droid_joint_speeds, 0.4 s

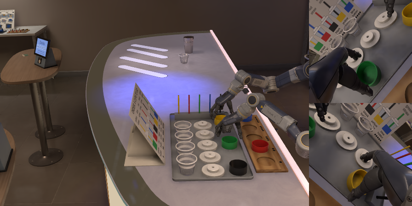R joints 43 60 -67 93 43 -77 24, 574 -178 65, 0 0 -100, 98 21 0, 96, tips 15 -12 123, 24 106 124, 6 106 125, -10 40 66, -21 39 59. L joints 23 62 -65 86 40 -77 28, 577 46 65, 0 0 -100, -93 37 0, 95, tips 15 8 124, 24 -102 125, 6 -102 125, -10 -41 66, -21 -39 60. Torso joints 621. Base. Camera 905 1629 917, 2 -92 -39, -100 -1 -4

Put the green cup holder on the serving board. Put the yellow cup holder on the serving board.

[0.13, -0.02, 0.04, -0.01, 0.00, -0.02, -0.05, 0.00, 0.000, 0.000, 0.000, 0.000, 0.000, 0.000, 0.000, 0.000, 0.000, 0.000, 0.000, 0.000, 0.000, 0.000, 0.000, 0.00, 0.00, 0.00, 0.00, 0.00, 0.00, 0.00, 0.01, 0.000, 0.000, 0.000, 0.000, 0.000, 0.000, 0.000, 0.000, 0.000, 0.000, 0.000, 0.000, 0.000, 0.000, 0.000, 0.000, 0.000, 0.000, 0.000]
